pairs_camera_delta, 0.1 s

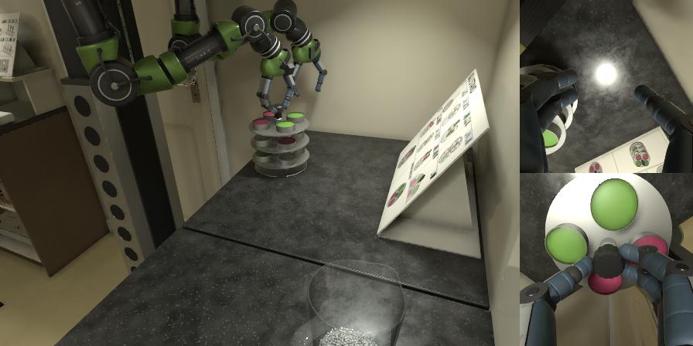R 52 -190 976, 8 87 48, -85 31 -42, 25, tips 0 -21 145, 12 22 146, -12 21 146. L 153 -272 1120, 8 88 48, 94 -22 25, 60, tips 0 39 145, 12 -38 146, -12 -38 147. Base. Camera 1353, -7 -88 -48

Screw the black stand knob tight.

R: position x=-2 y=+0 z=+1 rotation rx=-0.1 ry=+0.0 rz=+0.1 grip=-14 thumb thumb_x=+0 thumb_y=-1 thumb_z=+0 index index_x=+0 index_y=-1 index_z=+0 middle middle_x=+0 middle_y=-1 middle_z=+0 | L: position x=+0 y=+0 z=+0 grip=+1 thumb thumb_x=+0 thumb_y=-1 thumb_z=+0 index index_x=+0 index_y=+0 index_z=+0 middle middle_x=+0 middle_y=-1 middle_z=+0 | base forward=+0 left=+0 turn_left=+0.0
